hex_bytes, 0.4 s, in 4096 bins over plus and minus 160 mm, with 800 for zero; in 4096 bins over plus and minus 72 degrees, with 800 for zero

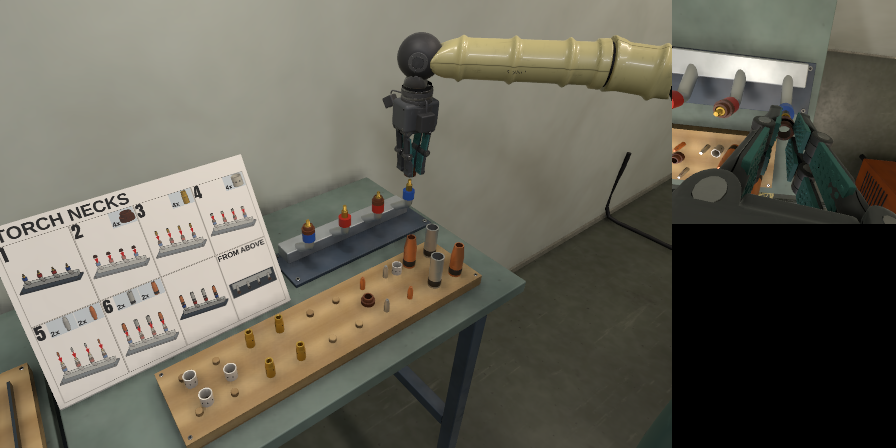R 155 494 915, 0 100 -1, 91 1 41, 17. Camera 643, -1 58 81, 100 2 0

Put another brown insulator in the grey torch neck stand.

815817835800800800E98
